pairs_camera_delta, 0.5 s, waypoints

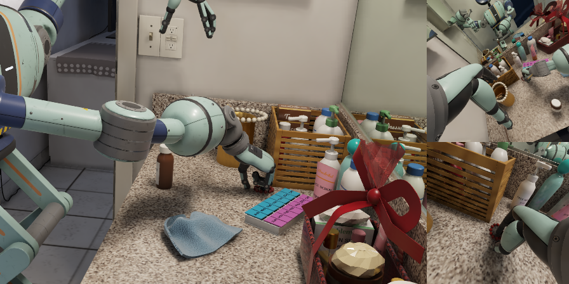R 106 110 1252, -6 81 59, 100 10 -3, 13, tips 15 27 124, 15 66 125, 7 43 74, -10 40 66. L -68 -278 1246, -8 94 32, -100 -9 3, 96, tips 15 12 123, 21 -106 124, 4 -106 125, -13 -107 122. Camera 514, 8 -94 -32

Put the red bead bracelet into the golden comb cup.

R: position x=-1 y=-1 z=+3 grip=-13 thumb thumb_x=+1 thumb_y=+12 thumb_z=-3 index index_x=+2 index_y=-12 index_z=-3 middle middle_x=+0 middle_y=+0 middle_z=-3 ring ring_x=+0 ring_y=+0 ring_z=-3 | L: position x=+0 y=+0 z=+0
